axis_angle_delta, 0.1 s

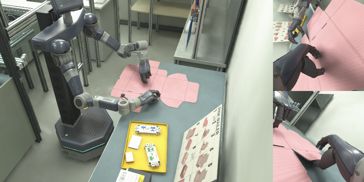R 686 -193 886, 52 56 -64, 43 48 77, 42, tips 15 18 124, 24 75 125, 6 75 125, -10 40 66, -21 39 60. L 573 5 872, 29 11 -95, -15 99 7, 40, tips 15 -19 125, 23 -72 125, 6 -75 126, -10 -40 66, -22 -39 60. Base. Camera 930 -1376 1954, -23 73 -64, 95 30 0

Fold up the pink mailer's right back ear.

right position: -0.6 1.1 1.5; rotation: -0.44 -0.35 0.82 3.0; gripper: 3.8; thumb: 0.0 -0.1 0.0; index: 0.0 -0.5 0.0; middle: 0.0 -0.5 0.0; ring: 0.0 0.0 0.0; little: 0.0 0.0 0.0
left position: 0.0 0.3 -1.8; rotation: 0.91 0.41 0.09 2.3; gripper: 4.7; thumb: 0.0 0.0 0.0; index: 0.4 -1.6 0.2; middle: 0.0 0.0 0.0; ring: 0.0 0.0 0.0; little: 0.0 0.0 0.0
base: 0.0 0.0 0.0
